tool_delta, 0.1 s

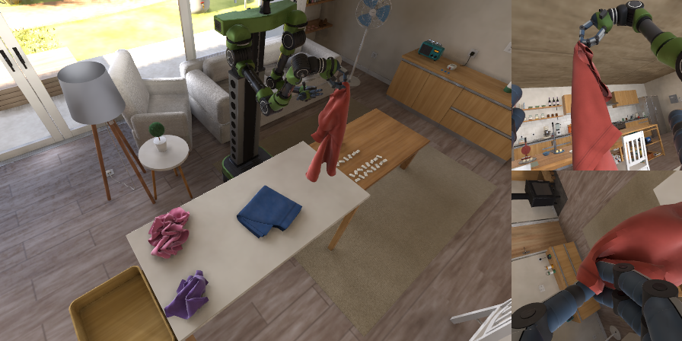R 432 637 1115, 76 64 12, -63 77 -10, 0, tips 0 -5 145, 12 6 148, -12 3 146. L 379 922 1454, 3 -53 -85, -95 25 -19, 126, tips 0 75 145, 12 -74 146, -12 -73 147. Base. Camera 2140, 4 75 66, 100 -5 0

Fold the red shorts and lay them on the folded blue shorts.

R500500499500500500500t500532478i500472484m500475485 L500500500i500500500m500500500
